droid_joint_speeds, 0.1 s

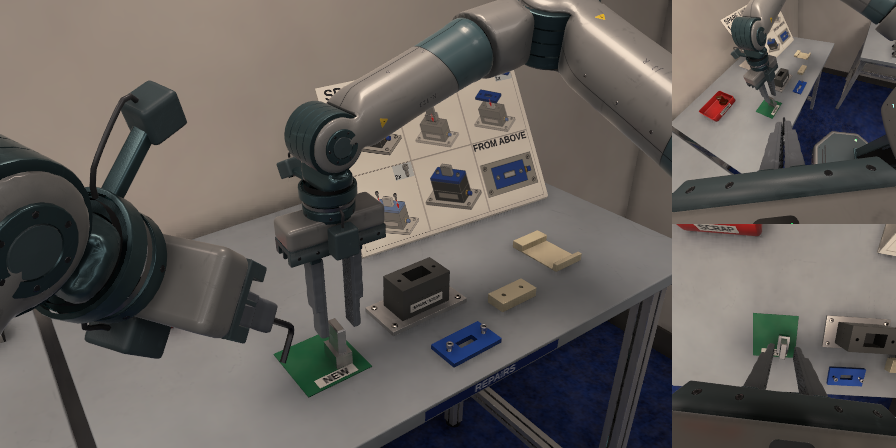R joints 113 31 -112 109 -74 75 96, 558 -129 69, -1 0 -100, -39 -92 0, 36. L joints 88 52 -46 133 -69 77 12, 437 106 284, 18 -68 -71, -97 -26 0, 4. Torso joints 605. Base. Camera 122 359 586, 57 -65 -49, -77 -64 -5

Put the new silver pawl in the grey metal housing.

[-0.01, 0.01, -0.01, 0.02, -0.02, -0.01, 0.02, 0.72, 0.00, 0.00, 0.00, 0.01, 0.00, 0.00, 0.00, 1.00, 0.000, 0.000, 0.000, 0.00]
